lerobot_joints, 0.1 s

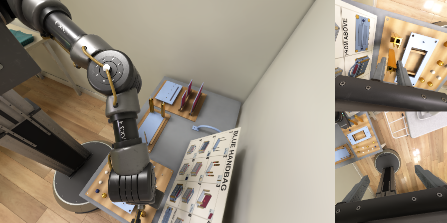R joints 137 27 -95 137 -68 40 -154, 336 -154 516, 0 0 -100, 0 -100 0, 110. L joints 78 -1 -115 51 -63 5 63, 593 80 97, 0 0 -100, -99 -13 0, 25. Torso joints 859. Camera 676 56 735, -29 50 -82, 85 53 2
{"right_j1.pos": 136.6, "right_j2.pos": 26.9, "right_j3.pos": -95.2, "right_j4.pos": 136.7, "right_j5.pos": -68.0, "right_j6.pos": 39.5, "right_j7.pos": -154.1, "right_grip.pos": 100, "left_j1.pos": 77.6, "left_j2.pos": -1.2, "left_j3.pos": -115.0, "left_j4.pos": 50.6, "left_j5.pos": -63.0, "left_j6.pos": 5.2, "left_j7.pos": 63.3, "left_grip.pos": 23, "t1.pos": 859.2}

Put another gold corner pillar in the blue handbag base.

{"right_j1.pos": 136.6, "right_j2.pos": 26.8, "right_j3.pos": -95.2, "right_j4.pos": 136.6, "right_j5.pos": -68.0, "right_j6.pos": 39.5, "right_j7.pos": -154.2, "right_grip.pos": 100, "left_j1.pos": 77.6, "left_j2.pos": -1.1, "left_j3.pos": -114.9, "left_j4.pos": 50.5, "left_j5.pos": -62.9, "left_j6.pos": 5.3, "left_j7.pos": 63.2, "left_grip.pos": 0, "t1.pos": 859.2}
